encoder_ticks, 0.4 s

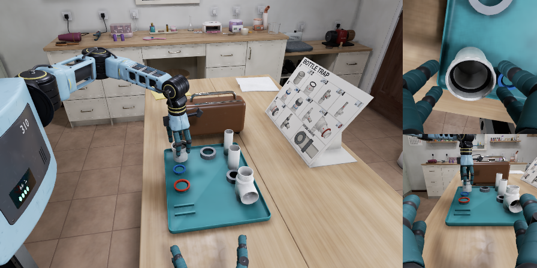R joints 38 60 -57 90 -18 66 165, 454 -136 141, -2 100 0, 100 2 0, 112, tips 19 -66 131, 19 66 131, -19 66 131, -19 -66 131. L joints 84 75 -92 112 -95 83 -38, 426 334 67, 0 0 -100, 25 -97 0, 67, tips 19 40 131, 19 -43 131, -19 -43 131, -19 43 131. Torso joints 709. Base. Camera 398 -419 608, 12 83 -55, 99 -15 -1
2480,2727,1404,3073,1842,2800,3930,112,19,-66,131,19,66,131,-19,66,131,-19,-66,131,3007,2905,996,3326,973,2993,1612,67,19,40,131,19,-43,131,-19,-43,131,-19,43,131,709,0,0,2048

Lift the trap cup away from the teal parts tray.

2477,2709,1397,3071,1833,2785,3923,94,19,-54,131,19,54,131,-19,54,131,-19,-54,131,3007,2905,996,3326,972,2993,1612,54,19,31,131,19,-33,131,-19,-33,131,-19,33,131,709,0,0,2048
